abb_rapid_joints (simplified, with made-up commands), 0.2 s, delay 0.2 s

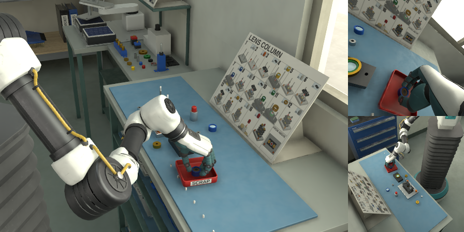R joints -16 41 107 2 -80 81, 335 -498 904, 0 0 -100, 42 -91 0, 22, tips 15 27 125, 21 64 126, 4 65 126, -12 58 122, -27 60 109. Torso joints 459. Base. Camera -526 -709 1593, 82 27 -51, 31 -95 1
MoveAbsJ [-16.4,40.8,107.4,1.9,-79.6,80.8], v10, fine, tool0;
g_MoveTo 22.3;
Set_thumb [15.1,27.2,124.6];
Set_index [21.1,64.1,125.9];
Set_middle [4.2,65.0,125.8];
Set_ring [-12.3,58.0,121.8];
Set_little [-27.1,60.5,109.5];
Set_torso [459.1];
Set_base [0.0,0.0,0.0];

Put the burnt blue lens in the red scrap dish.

g_MoveTo 30.5;
Set_thumb [15.2,23.8,124.5];
Set_index [21.1,67.6,125.8];
Set_middle [4.2,68.6,125.8];
Set_ring [-12.3,66.2,121.7];
Set_little [-27.2,68.7,109.5];
Set_base [0.0,-0.1,0.0];
